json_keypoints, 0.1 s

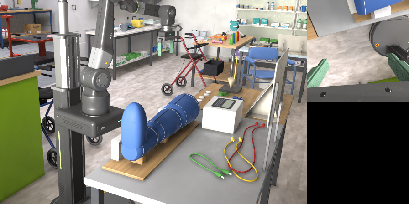R 202 426 394, 0 0 -100, 0 -100 0, 110. Base. Camera 1276 -1215 737, -54 78 -31, 81 58 3
{"arm": {"points": [202.4, 426.2, 513.9, 202.4, 490.9, 393.7, 202.5, 360.9, 394.1]}, "base": [0.0, 0.0, 0.000]}

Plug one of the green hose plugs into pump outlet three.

{"arm": {"points": [212.0, 424.5, 506.5, 210.5, 469.7, 386.6, 215.3, 379.9, 386.4]}, "base": [0.1, 0.2, 0.000]}
